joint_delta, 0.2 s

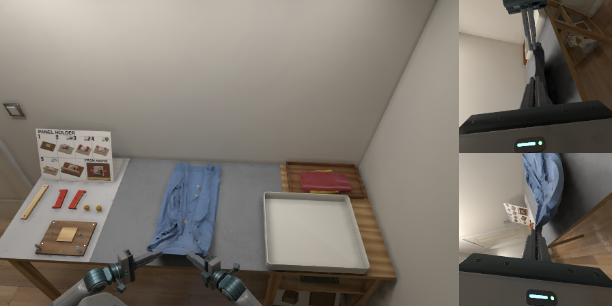R joints 6 39 -32 133 -143 36 -70, 514 -68 134, 62 74 -27, -41 0 -91, 3. L joints 8 41 -34 132 -142 34 -69, 516 68 137, 60 -75 -27, -41 0 -91, 3. Torso joints 737. Base. Camera -80 -245 1349, 71 2 -70, 5 -100 2

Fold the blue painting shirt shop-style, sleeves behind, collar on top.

R505501499497504500500502 L504500499498503501500502 B500500500
